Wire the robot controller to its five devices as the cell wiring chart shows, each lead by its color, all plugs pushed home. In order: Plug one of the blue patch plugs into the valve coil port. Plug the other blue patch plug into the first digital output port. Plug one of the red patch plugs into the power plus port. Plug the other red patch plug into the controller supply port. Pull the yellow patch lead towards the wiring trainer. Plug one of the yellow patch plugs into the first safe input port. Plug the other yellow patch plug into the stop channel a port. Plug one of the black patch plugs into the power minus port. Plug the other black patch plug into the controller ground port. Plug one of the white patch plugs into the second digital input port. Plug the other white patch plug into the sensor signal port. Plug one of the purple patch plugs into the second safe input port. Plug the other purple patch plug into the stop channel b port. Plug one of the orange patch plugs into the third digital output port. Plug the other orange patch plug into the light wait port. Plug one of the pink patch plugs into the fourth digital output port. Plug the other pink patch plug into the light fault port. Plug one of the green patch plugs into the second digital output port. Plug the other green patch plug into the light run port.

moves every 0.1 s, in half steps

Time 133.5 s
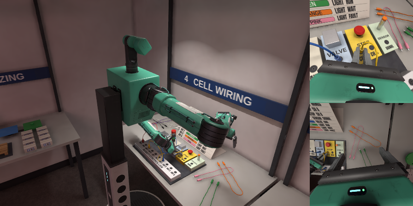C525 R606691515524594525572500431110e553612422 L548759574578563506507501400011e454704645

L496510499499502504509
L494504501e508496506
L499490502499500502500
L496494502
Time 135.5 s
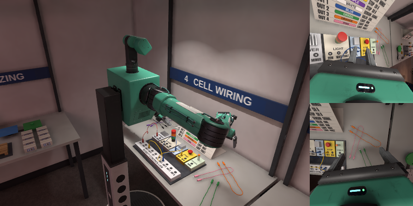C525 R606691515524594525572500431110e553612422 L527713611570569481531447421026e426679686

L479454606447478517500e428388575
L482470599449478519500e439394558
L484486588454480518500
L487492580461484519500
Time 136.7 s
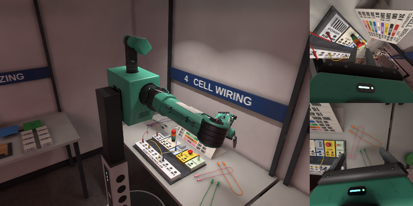C525 R606691515524594525572500431110e553612422 L519713664550567446579439499026e404642703

L482558601457480539500
L480574605458480541500
L480584598460482541500
L481590589465484541500e574550494
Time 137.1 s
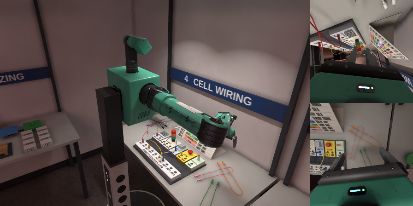C525 R606691515524594525572500431110e553612422 L515730686539561432592470526026e412650702

L482594577472486539500
L485594565477488535500
L489590548484490528500
L495578533489494519500
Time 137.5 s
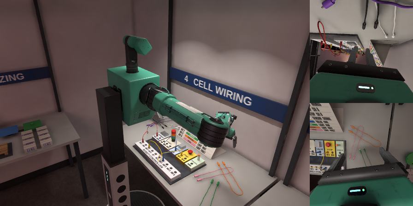C525 R606691515524594525572500431110e553612422 L513749700532557424593496536026e430663698

L497566519495498511500
L499554509
L501542498
L503530492
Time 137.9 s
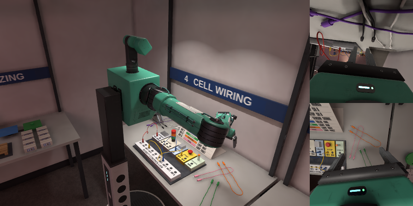C525 R606691515524594525572500431110e553612421 L513760701530557424593500537026e443671692

L500516493502500501500
hold
hold
hold
L504504483500496500500
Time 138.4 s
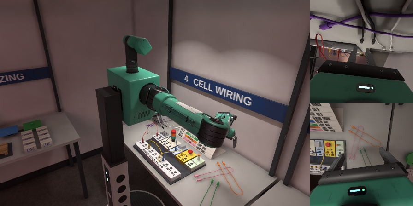C525 R606691515524594525572500431110e553612421 L513762701530557424593500537026e445672691

L510512468500494500500
L512524465500492500500e496508492
L511530469501492498500
L507528478
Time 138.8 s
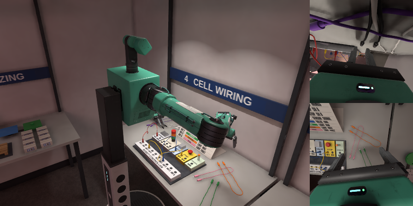C525 R606691515524594525572500431110e553612421 L516766695534558425591500541026e443674690

L502524489500498500500
L501514496
L499508497500500500474
hold
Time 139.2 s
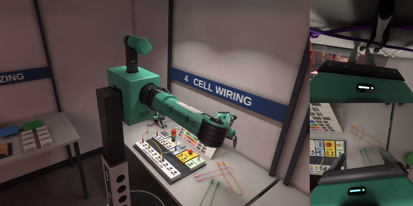C525 R606691515524594525572500431110e553612422 L516771693535557426591500542014e446677687

hold
hold
hold
hold
L500486500
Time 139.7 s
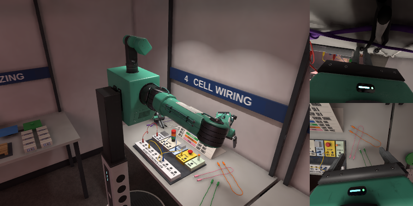C525 R606691515524594525572500431110e553612422 L516771693535557426591500542011e446677687

L500470500
L495448504
L492426509500498500500
L485406519502496501500
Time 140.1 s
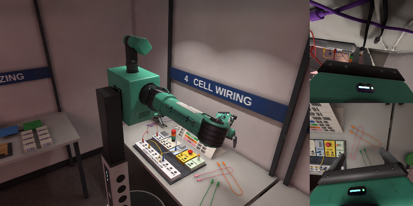C525 R606691515524594525572500431110e553612422 L516760694535558427590500543012e436670693

L480394525503496499500e435432543
L477390530503496499500e440426539
L474390535502494501500
L471392536502494501500
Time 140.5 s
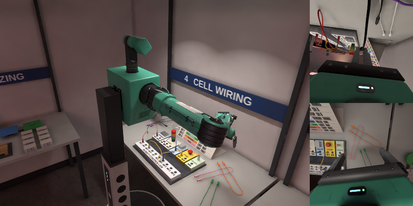C525 R606691515524594525572500431110e553612422 L512737701537560430588500547012e421655702

L469392532503492502500
L463390526503492502500
L461392519503492502500
L459390518505492503500
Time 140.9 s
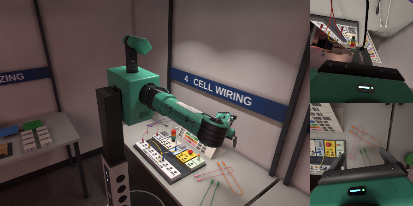C525 R606691515524594525572500431110e553612422 L505714707541563434585499552012e407640704

L458390515505492503500
L456386511505492503500
L453386505507492504500
L453388498507490504500
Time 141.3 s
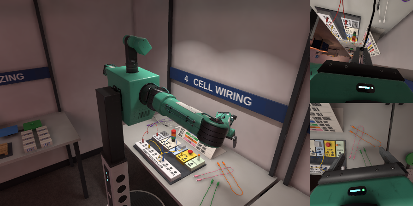C525 R606691515524594525572500431110e553612422 L495689710543568440582499558012e392625702

L454394493507490504500
L453394490507492504500
L453394488506492506500
L452394485506492506500
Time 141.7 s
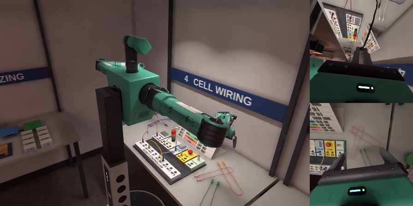C525 R606691515524594525572500431110e553612422 L485666708544573447577499563012e378611696

L453394483506494506500e455462467
L450394481506494506500e454472464
L447396479506494506500
L446394476504494505500
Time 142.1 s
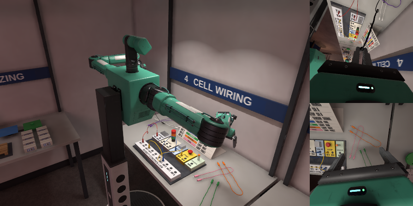C525 R606691515524594525572500431110e553612422 L475643705543577454574499568012e368604688

L449396473504494505500
L453402473504494505500
L456410475502496504500
L460420478502498504500
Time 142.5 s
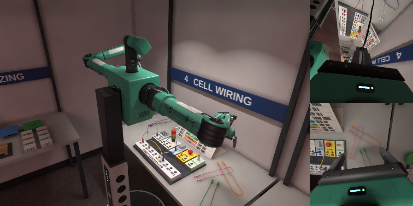C525 R606691515524594525572500431110e553612422 L464622699543580458570499571012e360599680

L464430478
L469442482501500503500
L477454484
L483466486e498504499
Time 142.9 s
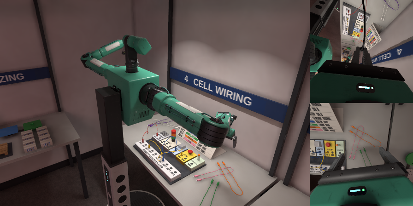C525 R606691515524594525572500431110e553612422 L458609696541581459570500571012e358598678

L487476491e498504499
L493488496e500500500
L497494498e498500499
Le500500500
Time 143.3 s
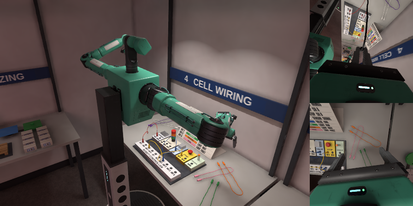C525 R606691515524594525572500431110e553612422 L456606695541581459570500571012e358598677

L497498498500498500500
hold
hold
hold
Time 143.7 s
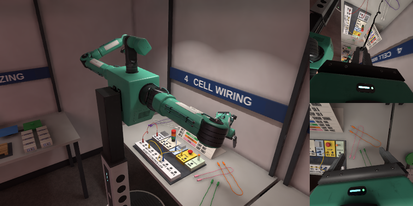C525 R606691515524594525572500431110e553612422 L456606694541581459570501572012e358598677

L498500499
hold
hold
hold
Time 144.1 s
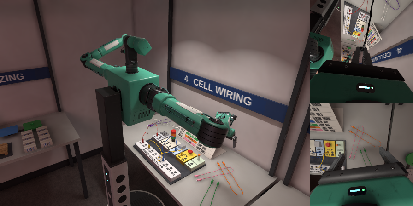C525 R606691515524594525572500431110e553612422 L456606695541581459570501572012e358598677

hold
hold
hold
hold
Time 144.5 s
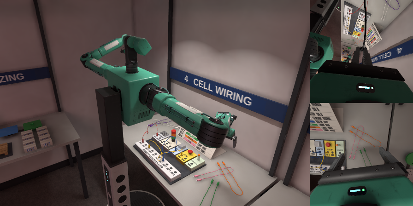C525 R606691515524594525572500431110e553612422 L456606695541581459570501572012e358598677

hold
hold
hold
hold
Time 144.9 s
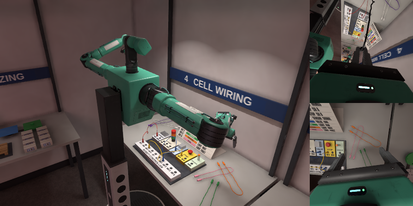C525 R606691515524594525572500431110e553612422 L456606695541581459570501572012e358598677

hold
hold
hold
hold
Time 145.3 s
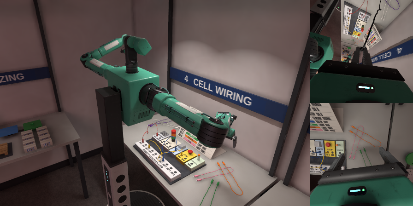C525 R606691515524594525572500431110e553612422 L456606695541581459570501572012e358598677

hold
hold
hold
hold
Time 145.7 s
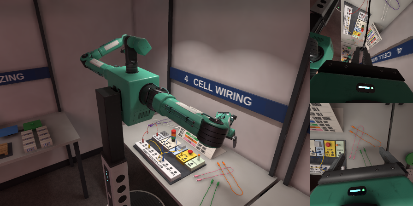C525 R606691515524594525572500431110e553612422 L456606695541581459570501572012e358598677

hold
hold
hold
L492502487
